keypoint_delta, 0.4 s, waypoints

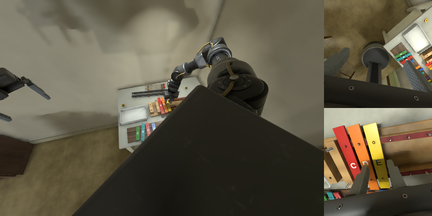R 52 740 533, -17 98 -4, 96 17 24, 36. L -473 316 209, 0 100 0, 66 0 75, 110. Base. Head -49 57. Camera 819, 0 84 54, 100 0 0

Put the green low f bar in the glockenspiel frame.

R628483431520508503522498503 L500500500 B500500500 E501500
